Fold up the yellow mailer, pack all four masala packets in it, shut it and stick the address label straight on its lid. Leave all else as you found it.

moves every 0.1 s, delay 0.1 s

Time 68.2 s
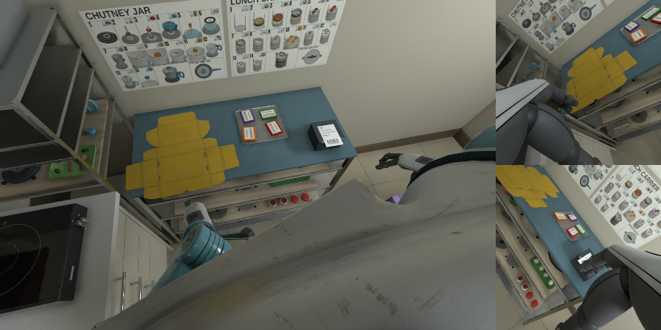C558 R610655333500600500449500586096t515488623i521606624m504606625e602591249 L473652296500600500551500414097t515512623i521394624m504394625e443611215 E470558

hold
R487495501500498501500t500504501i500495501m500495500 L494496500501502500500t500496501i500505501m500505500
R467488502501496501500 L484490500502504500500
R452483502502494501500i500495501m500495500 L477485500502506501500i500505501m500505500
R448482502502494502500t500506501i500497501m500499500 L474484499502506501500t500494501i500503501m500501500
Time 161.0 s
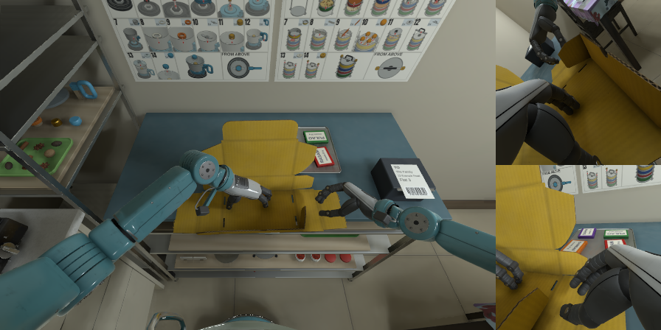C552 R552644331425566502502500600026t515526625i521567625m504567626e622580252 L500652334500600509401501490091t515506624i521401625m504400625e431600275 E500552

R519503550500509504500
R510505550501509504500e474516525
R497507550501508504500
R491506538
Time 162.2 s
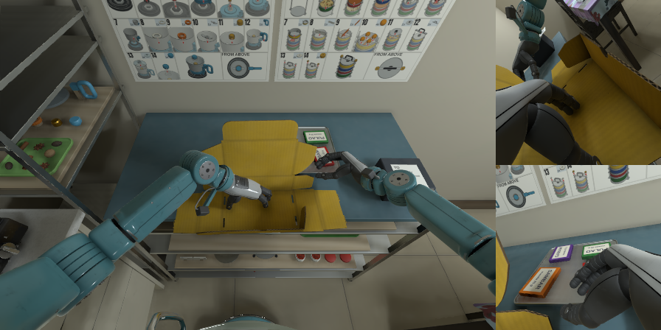C552 R557646361420559514517500598026t515526625i521567625m504567626e604592266 L500652334501600509401501490091t515506624i521401625m504401625e431600275 E500552

R499501501
R489502500
R479502500501500502500
R473503500 Lt504497500
R475503498500500502500
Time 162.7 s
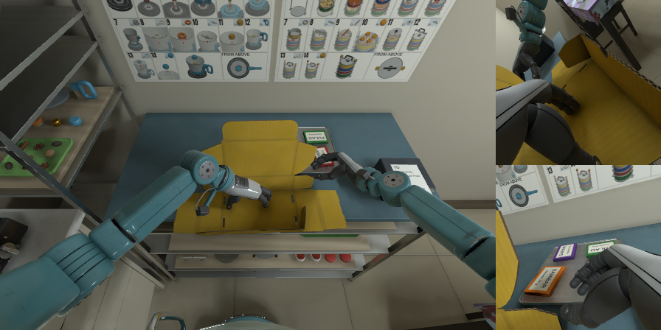C552 R552646361420558514517500598026t515526625i521567625m504567626e603593266 L500652334501600509401501490091t515506624i521401625m504401625e431600275 E500552

R484502491500498503500
R495501484501497505500 Lt504497501
R498501481501496506500
R496501482501496506500
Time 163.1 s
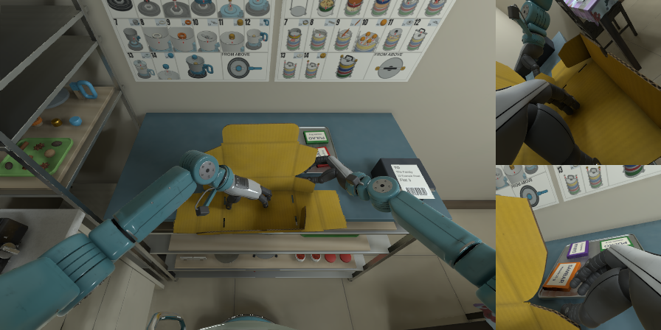C552 R545647357417554513515500599025t515527625i521567625m504567626e601596263 L500652334501600509401501490091t515506624i521401625m504400625e431600275 E500552

R491501485501495507500 Lm500499501
R487502488500494508500
R483503492500494509500
R480503495500494509500t501497500
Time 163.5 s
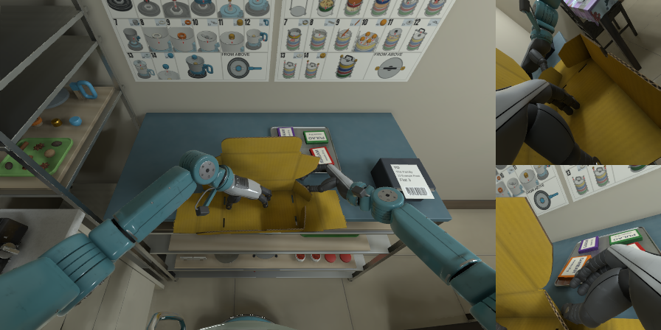C552 R542647350411545507508500600024t514528624i521567625m504567626e598600258 L500652334501600509401501489091t515506624i521401625m504400625e431600275 E500552

R479504496500495508500
R480504497500495506500t502496500 Lt504496501
R481504498500497505500t502497500 Lm499499501
R481503498500498504500
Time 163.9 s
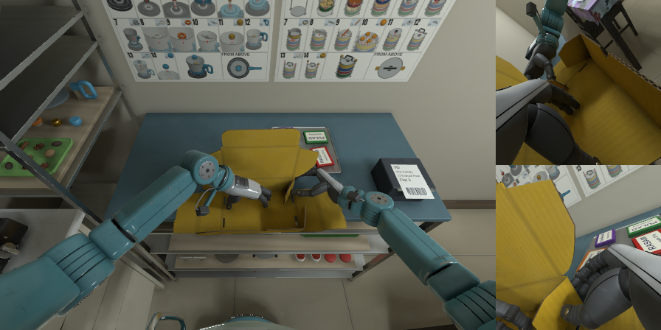C552 R534647347406535500500500600027t515526624i521567625m504567626e590603259 L500652334500600509401501489091t515506624i521401625m504400625e431600275 E500552

R481503498500498503500t501500500 Lt503496501
R483503498500498502500t500501500m500498499
R489502499t500508499i500495499m501496499
Rt500509499
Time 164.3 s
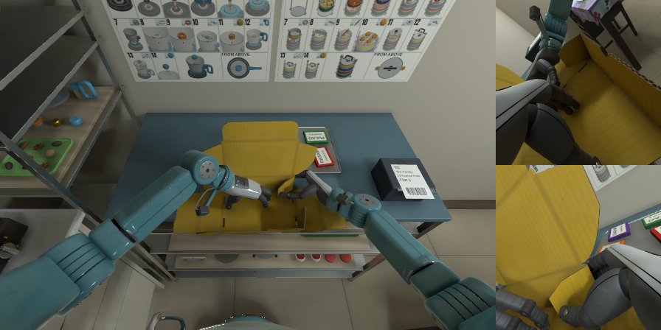C552 R526648346405530497497500600028t516524624i521568625m504567626e585605260 L500652334500600509401501489091t515506624i521401625m504400625e431600275 E500552

Rt500509498i499493499m500497499
Rt500507499i499493499m500496499
Rt500503499i500496499m500497499
Rt500500501i500498500m500498500
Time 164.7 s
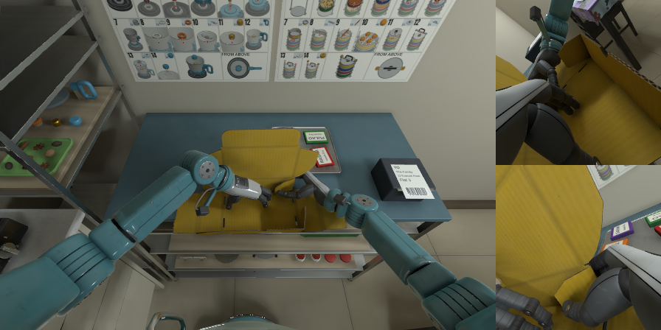C552 R525648346405530497497500600016t516532623i521563625m504564625e584605260 L500652334500600508401501489091t515506624i521401625m504400625e431600275 E500552

hold
Rt500498500 Lm499500501
Rt500499500m500498500
Ri500499500
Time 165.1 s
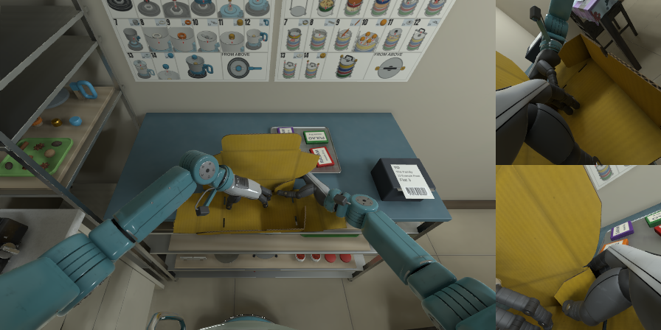C552 R525648346405530497497500600016t515532624i521563625m504563625e585605260 L500652334500600509401501489091t515506624i521401625m504400625e431600275 E500552

Rt500499501
Ri501500500
hold
R501501501m500499500e504498502
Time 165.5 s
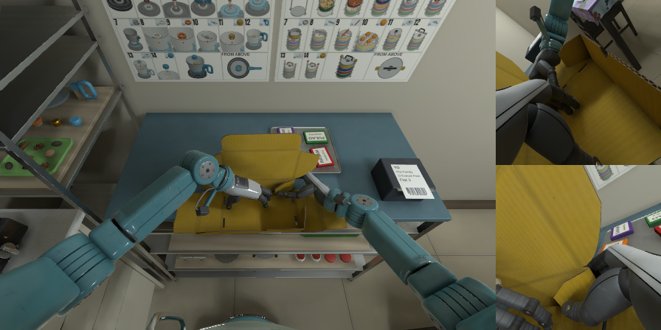C552 R525648346405530497497500600018t515530624i521563625m504563625e585605260 L500652334500600509401501489091t515506624i521401625m504400625e431600275 E500552

R511499503500500498500t501500500i499500500
R524497505500500495500
R531495506500500493500
R533496506500500492500t500501500i500499500m500498500
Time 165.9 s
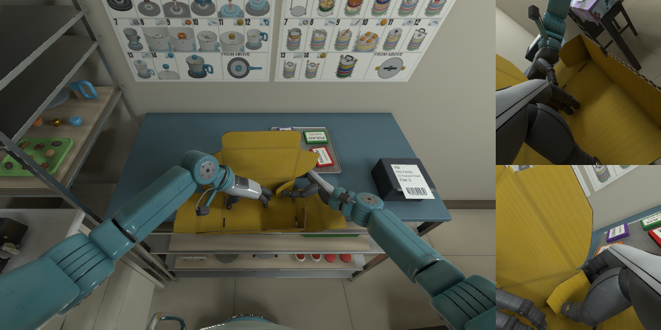C552 R530648346406533497497500600019t516529625i521563625m504563626e589603261 L500652334500600508401501489091t515506624i521401625m504400625e431600275 E500552

R534496505500500491500t499498500i500503500m500504500
R535495503501499489500t499499500i500502500m500504500
R528494496502497487500t499497500i500504500m500505500
R520494489504495486500t500498500m500503500 Lt503495501
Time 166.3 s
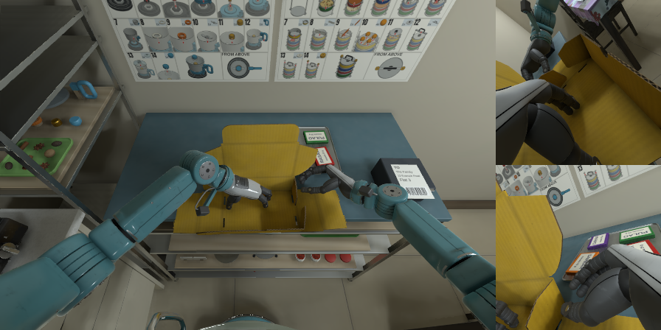C552 R545646348411546497496499600022t515528625i521565625m504564625e599598261 L500652334500600508401501489091t515506624i521401625m504400625e431600275 E500552

R515494485504495485500 Lm500500502
R515494484504495485500
R515493485504494485500e528476493 Lm500501502
R514494486504494486500e525476495
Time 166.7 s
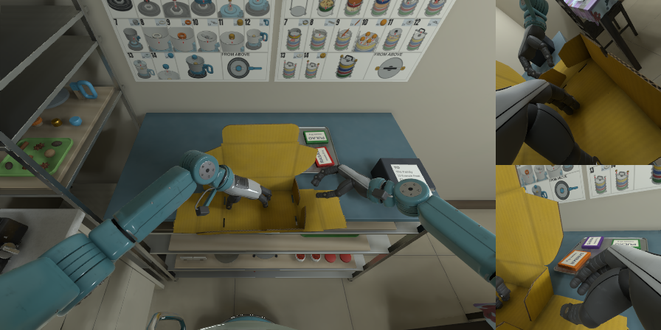C552 R553644342424565494489495599026t515527625i521567625m504567625e611591256 L500652334501600509401502489091t515506624i521401625m504400625e431600275 E500552

R509496492503496492500
hold
R500501500500500500500
Lm499501501
